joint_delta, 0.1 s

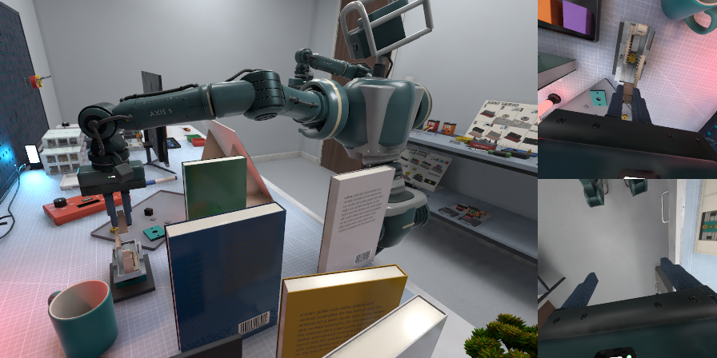R joints 109 11 -83 87 -71 101 -101, 416 15 289, 0 0 -100, 0 100 0, 110. L joints 69 124 -94 57 112 -79 -70, -12 780 125, 0 0 -100, 1 100 0, 15. Torso joints 304. Base. Camera -589 766 432, 79 -48 -38, -50 -86 5

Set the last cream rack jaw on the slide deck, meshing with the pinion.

L503498495499500503500485 B500500500
